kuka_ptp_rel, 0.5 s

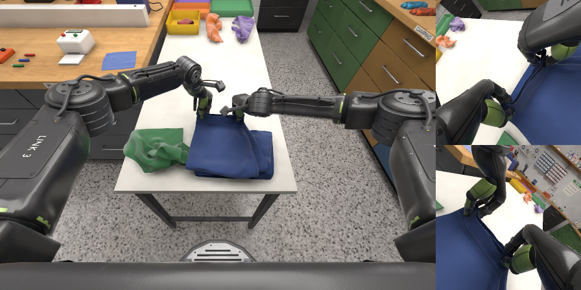R joints 81 27 -107 84 38 -43 72, 611 -75 86, 14 4 -99, 96 26 14, 4, tips 15 33 125, 21 51 126, 4 52 125, -13 53 122, -28 54 109. L joints 82 10 -100 50 85 -58 19, 615 57 87, -29 12 -95, -87 39 31, 1, tips 16 -40 123, 22 -57 125, 4 -56 125, -12 -51 122, -27 -54 109. Torso joints 467. Base. Head 0 55. Camera 98 -1 625, 57 0 -82, 0 -100 0

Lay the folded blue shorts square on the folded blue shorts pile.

R: PTP_REL {A1 -1.10, A2 0.90, A3 -0.18, A4 2.23, A5 -5.53, A6 -0.88, A7 4.63}
R: GRIP(24.6)
R: SET_thumb({thumb_x 0.1, thumb_y -3.1, thumb_z 0.0})
R: SET_index({index_x -0.1, index_y 6.0, index_z 0.0})
R: SET_middle({middle_x 0.1, middle_y 2.9, middle_z -0.3})
R: SET_ring({ring_x 0.0, ring_y 4.6, ring_z -0.8})
R: SET_little({little_x 0.9, little_y 4.0, little_z 0.1})
L: PTP_REL {A1 -0.22, A2 -0.07, A3 -0.07, A4 -0.17, A5 -0.07, A6 0.23, A7 -0.04}
L: GRIP(0.0)
SET_torso({t1 2.5})
